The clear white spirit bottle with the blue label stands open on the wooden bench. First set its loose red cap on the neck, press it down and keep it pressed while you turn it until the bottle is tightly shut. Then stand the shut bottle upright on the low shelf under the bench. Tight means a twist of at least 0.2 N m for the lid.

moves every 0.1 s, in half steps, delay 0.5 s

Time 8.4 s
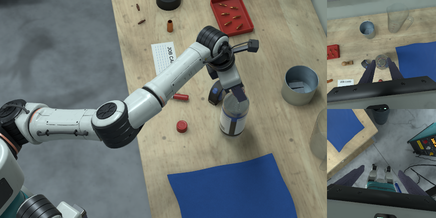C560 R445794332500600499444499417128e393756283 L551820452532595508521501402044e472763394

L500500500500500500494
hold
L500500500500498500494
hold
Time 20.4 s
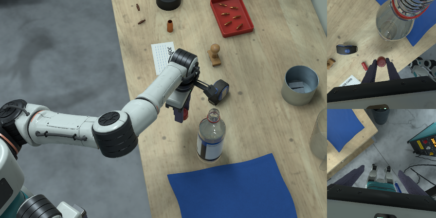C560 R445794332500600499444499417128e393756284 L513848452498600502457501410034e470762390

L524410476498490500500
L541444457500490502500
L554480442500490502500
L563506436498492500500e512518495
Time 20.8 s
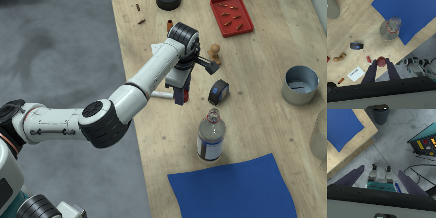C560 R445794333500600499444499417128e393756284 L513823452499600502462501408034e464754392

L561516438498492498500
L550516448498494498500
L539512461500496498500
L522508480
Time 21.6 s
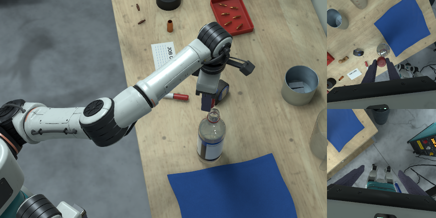C560 R445794332500600499444499417128e393756283 L531809433498600501474501403034e468758392

hold
hold
L500502500
L500508498
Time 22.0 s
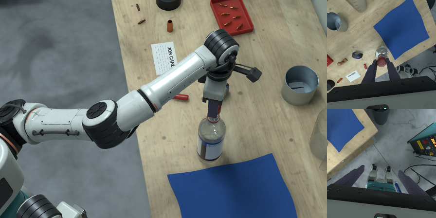C560 R445794332500600499444499417128e393756283 L533809432498600501475501403034e468758392

L500514498
L500514498
L500514500
L500514500
L500512500
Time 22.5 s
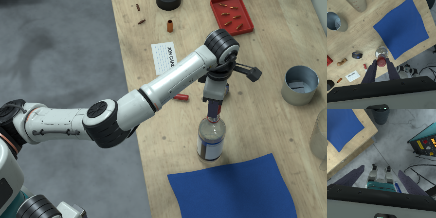C560 R445794333500600499444499417128e393756283 L533810432498600501474500403034e468759392

L500512500
L500514500
L500514500
L500514500
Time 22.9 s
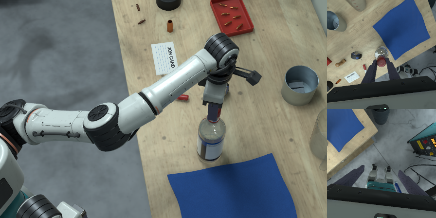C560 R445794333500600499444499417128e393756283 L533814431498600501474500403034e468760391

L500514500
L500512500
hold
hold
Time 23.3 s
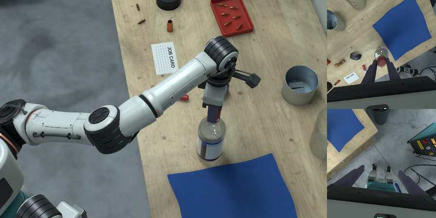C560 R445794333500600499444499417128e393756283 L533816432498600501474501403034e469761390

L502516500500514500500
L502522500500540500500
L502526500500564500500
L502530502498580502500
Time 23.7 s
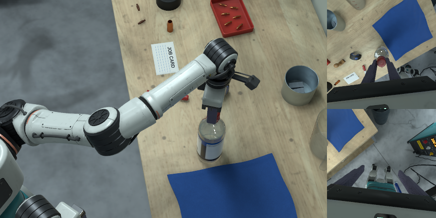C560 R445794332501600499444499417128e393756283 L533817431498600502474501403034e469761389

L502532502498590502500
L502534500500592502500
L500534500500592502500
L502534500500592504500
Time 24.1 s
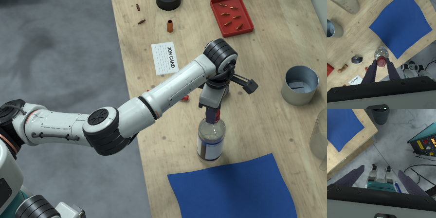C560 R444794332501600499444500417128e393756283 L533817431499600503449502414034e468760389

L502534502500592504500
L502536502498592504500
L500536502500592504500
L500536500500592504500
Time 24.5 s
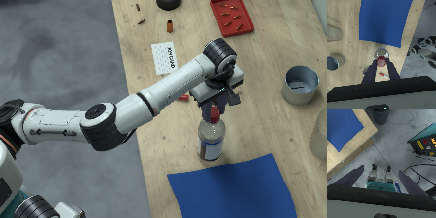C560 R444794332501600499444500417128e393756283 L533817429501600503406502465034e467758391

L500536502500590504500
L502536504500590504500
L502536504500592504500
L500536502500592504500
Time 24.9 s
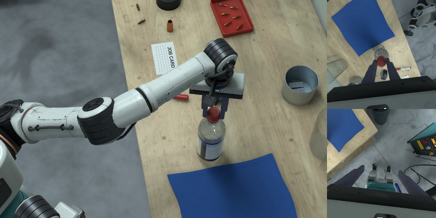C560 R444794332501600499444500417128e393756283 L532817428503600503406502533034e466755393

L500536502500592504500
L500536504500592504500
L500536504500592504500
L500536504500590504500
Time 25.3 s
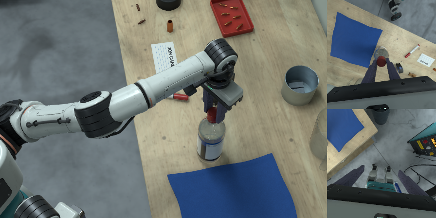C560 R444794332501600499444500417128e393756283 L531817428504600501448501586034e465752396

L500536504500590504500
L500536506500592504500
L500536506500592504500
L502538506500592504500
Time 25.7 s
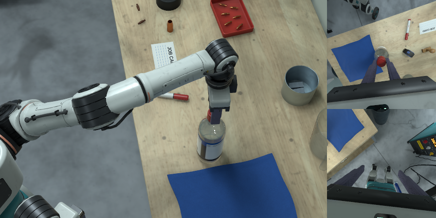C560 R444794332501600499444500417128e393756283 L530817428503600499515501599034e463749399

L502538506500588504500
L502538506500582502500
L502538506500570502500
L502538506500558504500
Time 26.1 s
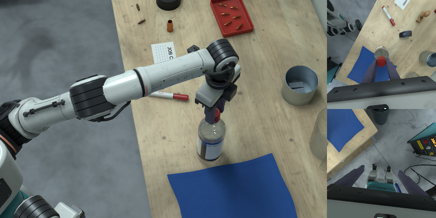C560 R444794332501600499444500417128e393756283 L529818429501600498575501566034e462747403

L502538506500544504500
L502538506500534504500
L502538506500526504500
L502538506500520504500
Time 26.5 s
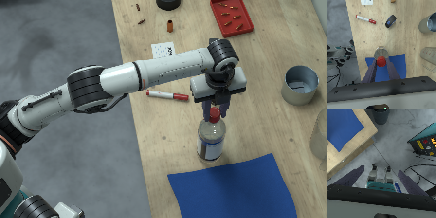C560 R444794332501600499444500417128e393756283 L529818431500600497599501512034e461745407

L502538504500514504500
L500538504500510504500
L500538504498508504500
L500540504498508504500
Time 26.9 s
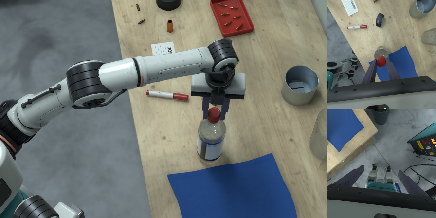C560 R444794332501600499444500417128e393756283 L530818431499600498599501485034e461744409

hold
L500538504500506504500
L502538504500508504500
L500538504498508504500
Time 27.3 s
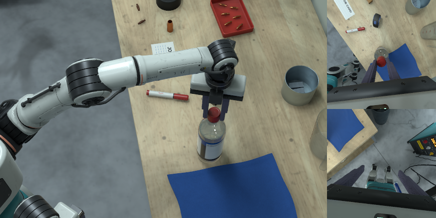C560 R444794332501600499444500417128e393756283 L530818432499600498598501478034e460743410

L500540504498508504500
L500538504500508504500
L502538504500508504500
L502540504498508504500
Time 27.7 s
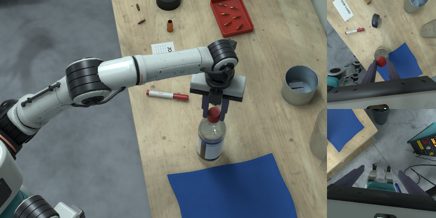C560 R444794332501600499444500417128e393756283 L530818432499600498597501475034e460743410

L500540504498512504500
L500538504500516504500
L502538502500516504500
L502540504498516504500
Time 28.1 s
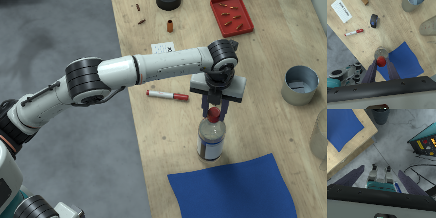C560 R444794332501600499444500417128e393756283 L530818432499600498596501471034e460743410

L500538504498512504500
hold
hold
L506506502500500500500
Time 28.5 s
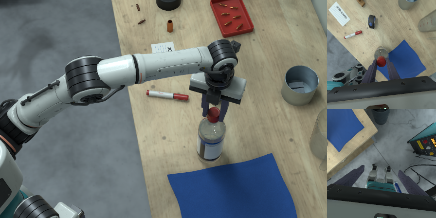C560 R444794332501600499444500417128e393756283 L530818432498600498593501462034e460743411

hold
hold
hold
hold
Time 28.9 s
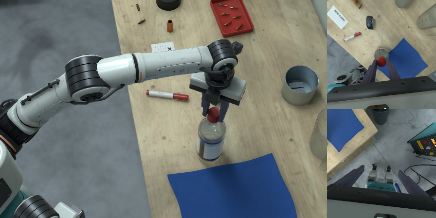C560 R444794332501600499444500417128e393756283 L530818432498600498591501458034e460743412

L504504502500500500521
L504504502500500500540e503502492
L502504500500500500540e501502490
L500504500500500498535
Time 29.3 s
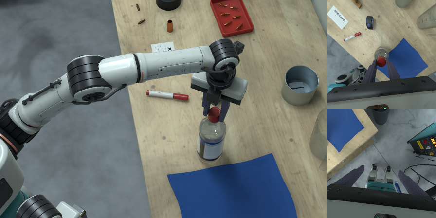C560 R445794332500600499444499417128e393756284 L530818432498600498591501458034e460743411

L500500500
L500498500500496500504
L502498500500480502500e507510484
L502498500498462502509
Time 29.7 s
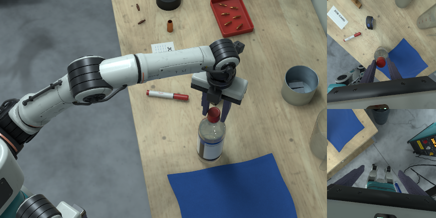C560 R445794333500600499444499417128e393756283 L531818432498600498591501458061e460743410

L500494498498442502500
L498492500498424502504
L500490500496418502500
L500490498496418502505
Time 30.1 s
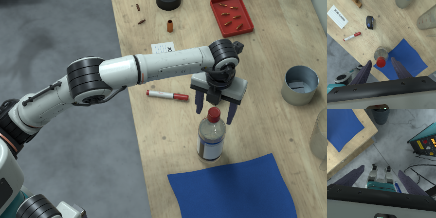C560 R445794333500600499444499417128e393756283 L531818432498600498593501464078e461744409

L500492498496418502500
L500492500496418504505
L500492500496418504500
L500492500498418502504
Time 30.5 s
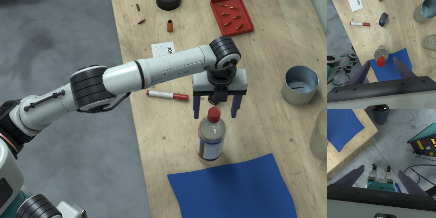C560 R445794332500600499444499417128e393756283 L530816431499600494599502516087e462746406

L500490500498416502500
L500490500496416504505
L502492500496418504500
L502492500498418502505
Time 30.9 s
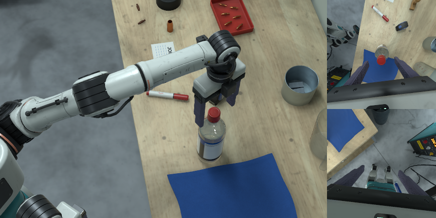C560 R445794333500600499444499417128e393756283 L529814429501600491570506571097e463748403

L500490500498418502500
L500490500496418502500
L502494500490420505500
L502498498481420507500e505500514
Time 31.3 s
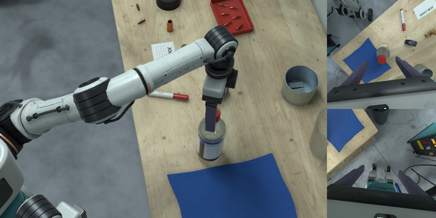C560 R445794333500600499444499417128e393756283 L530812428505599491514509599106e464749400

L500502496475422508500
L498502496471424508504
L500502496469424508500
L504500494469424508500
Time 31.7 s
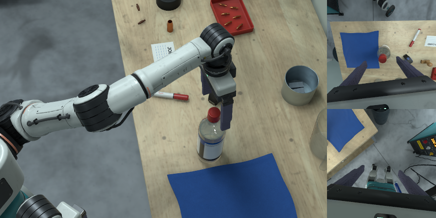C560 R445794332500600499444499417128e393756283 L532809427508599490454512588111e464751397

L504500496469424508500
L504500498469424508497
L504504498467426506500
L504512498462432505500e488486505
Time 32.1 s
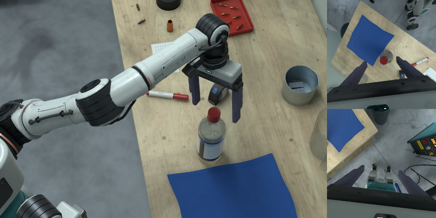C560 R445794332500600499444499417128e393756283 L533809427512596476412522543111e465750401

L504530496448442502500e494486532
L506548494438454497500
L506562494446470494500
L507572492460482493500
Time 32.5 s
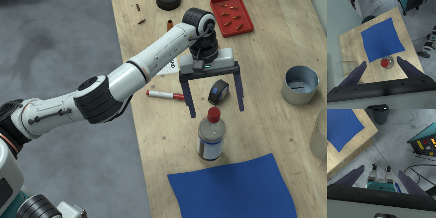C560 R445794332500600499444499417128e393756283 L535809427525590463404520482115e463748401

L507584490475492490500
L507590490485498489492
L507588492489500491500
L504580494492500495490
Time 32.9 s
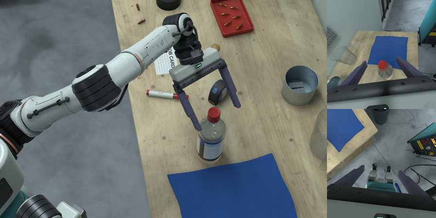C560 R445794333500600499444499417128e393756283 L536819427543570442417505444112e464747411

L500560498496500498500
L500540500
L500520500
hold
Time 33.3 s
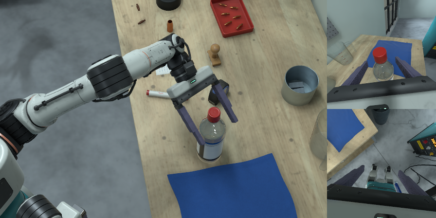C560 R445794333500600499444499417128e393756283 L538838426549557434419501441104e471756421

hold
L500500500
L500500500500500500495
hold
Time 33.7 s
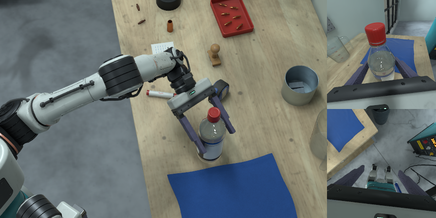C560 R445794333500600499444499417128e393756283 L538847425550555433419501441094e474762424

L500500500500500500495
hold
L500500500500500500495
hold
L500500500500500500495
hold
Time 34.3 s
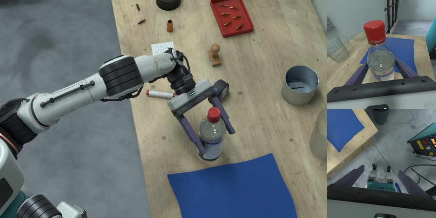C560 R445794332500600499444499417128e393756283 L538847425550555433419501441091e474762424

L500500500500500500495
hold
hold
L500500500500500500495
hold
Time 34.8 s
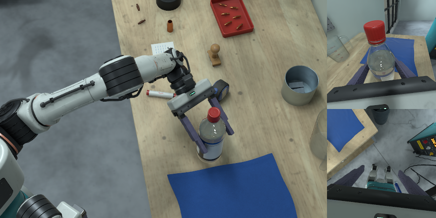C560 R445794332500600499444499417128e393756283 L538847425550555433419501441084e474762424

L500500500500500500495
hold
L502500502500500500495
hold
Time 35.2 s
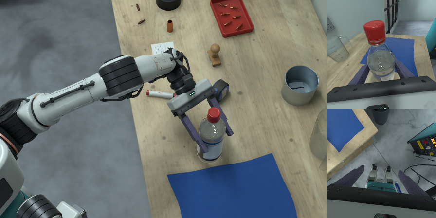C560 R445794332500600499444499417128e393756283 L538847425550555433419501441075e474761424

L500500502500500500495
L500496500502500500504
L500480500
L500456500
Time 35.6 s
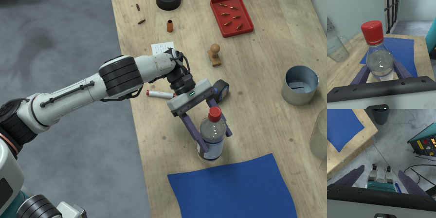C560 R445794332500600499444499417128e393756283 L538847425550555433419501441073e474762424

L498430498498500498500
L492414503500498498500
L475416516500494500500
L458430531500486500500
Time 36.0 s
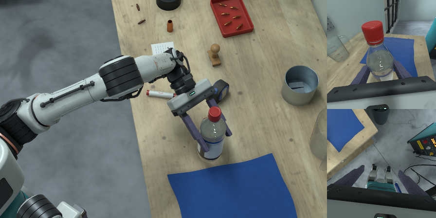C560 R445794333500600499444499417128e393756283 L538847425550556433419501441072e474761423

L438456548498478498500
L423478559498472498500
L415494564500470500500
L415498564500472500500
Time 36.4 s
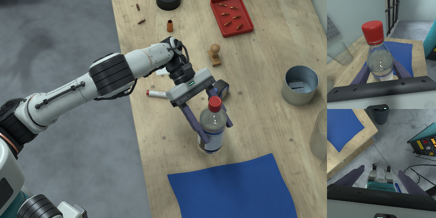C560 R445794332500600499444499417128e393756283 L536830427551556435421501439072e468751419

L415498564500472500500
L415500566500470500500
L413500566500470500500
L413498566500472502500
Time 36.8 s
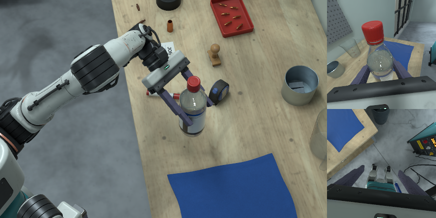C560 R445794333500600499444499417128e393756283 L520825440564555447435502424072e460743419

L413498566500472502500e485496541
L413500566500472500500e484496551
L413500566500470500500e484502555
L411500566500470500500
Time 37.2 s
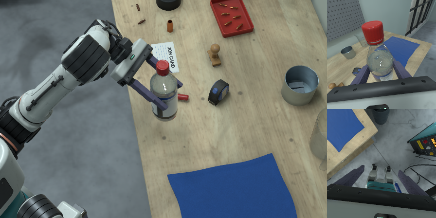C560 R445794333500600499444499417128e393756283 L501825454575555463454502411072e456740424

L413502566500470500500
L415508566500470502500
L421524564500470502500
L430546557500470500500e494548586
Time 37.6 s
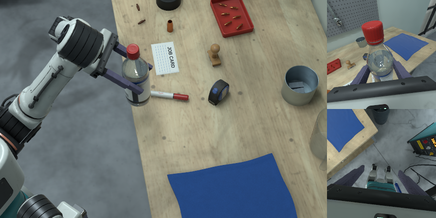C560 R445794333500600499444499417128e393756283 L482825469581555480475502403072e453739434

L446572546500480500500e507578597
L465590534500490502500e521604594
L482600521500496502500e528618578
L491604513502496502500e524616560
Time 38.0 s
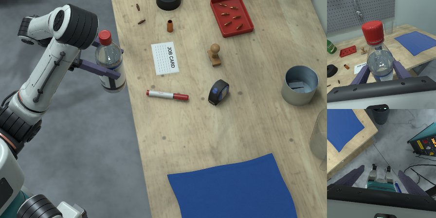C560 R445794333500600499444499417128e393756283 L463827483584555499498501400072e449742449

L495604508500494502500e513606545
L496604506e505600536
L496604506500496502500e498600530
L496604506500496502500e490592525
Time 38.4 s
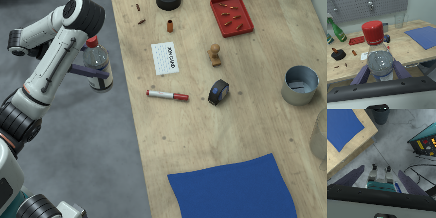C560 R445794333500600499444499417128e393756283 L455846491584554507508501400072e453764468

L497604508500494502500
L497602508
L498602506500496502500
L497602508500494502500
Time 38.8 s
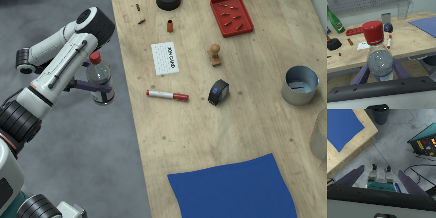C560 R445794333500600499444499417128e393756283 L455869493583554510511502401072e454787478

L497602508e463572511
L495604508500496502500e455570511
L493602512500494502500
L495598508
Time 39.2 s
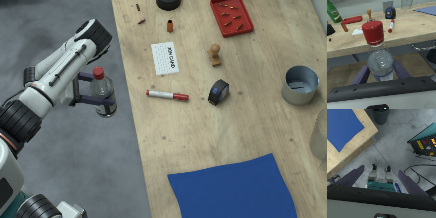C560 R445794333500600499444499417128e393756283 L454893495583554513514502401072e449804482

L498582506500496502500
L498560504500496502500
L498530502
hold
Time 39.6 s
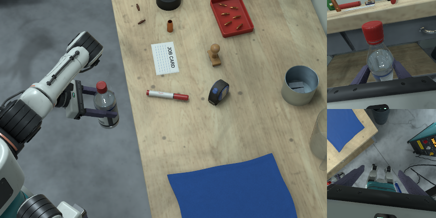C560 R445794333500600499444499417128e393756283 L454916497583554516518501402072e439821484

hold
hold
hold
R500506500 L498502500
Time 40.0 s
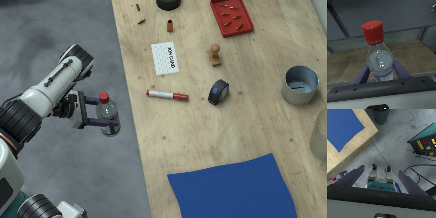C560 R445794333500600499444499417128e393756283 L453931498582555517520501402072e433831483

R500514500e500514500 L498512500e500514500
R498524498e500526500 L500522498e502526500
R498534498e500536500 L500530500e502532500
R500542498e500540498 L500538500e500540500
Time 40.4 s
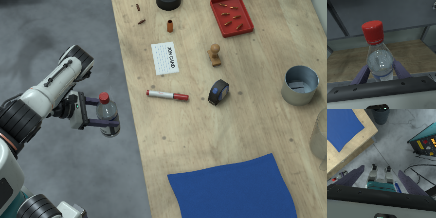C560 R445794333500600499444499417128e393756283 L453931498582555517520501402072e434831483

R500552500e500544496 L498548500e496548500
R500548500e500544498 L498544500e498544500
R498542498e500542500 L498538500e500540500
R498540498e500542500 L498536500e502538500
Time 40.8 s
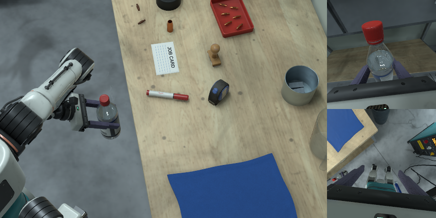C560 R445799333500600499444499417128e393761283 L454936498582555517520501402072e434836483

R500542498e500542500 L500538500e500540500
R500542500e500542500 L500540500e500540500
R500538500e500540502 L498536500e502538500
R498540500e500540500 L498536498e502538500
